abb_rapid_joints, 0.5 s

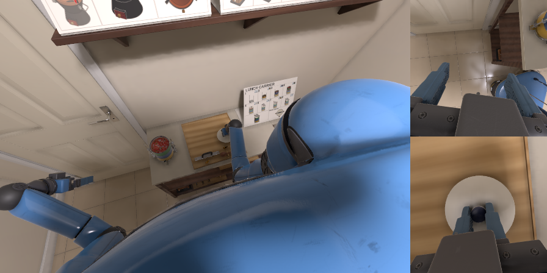R joints 31 4 81 7 -67 -20, 474 -421 54, 32 -7 -94, -21 -98 0, 25. L joints 33 13 109 23 -108 -52, 502 393 278, 37 -20 -91, -48 -88 0, 94. Torso joints 806. Base. Camera 89 -33 935, 43 -24 -87, -49 -87 0
T_ROB_R: MoveAbsJ [30.6,3.7,81.1,6.7,-66.6,-20.2], vmax, fine, tool0;
T_ROB_R: g_MoveTo 24.6;
T_ROB_L: MoveAbsJ [33.4,12.8,109.0,23.3,-107.9,-52.0], vmax, fine, tool0;
T_ROB_L: g_MoveTo 94.0;
Set_torso [805.9];
Set_base [0.0,0.0,0.0];

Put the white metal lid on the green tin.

T_ROB_R: MoveAbsJ [19.3,0.3,99.2,4.3,-80.7,-13.5], vmax, fine, tool0;
T_ROB_R: g_MoveTo 0.0;
Set_base [0.0,-0.1,0.0];
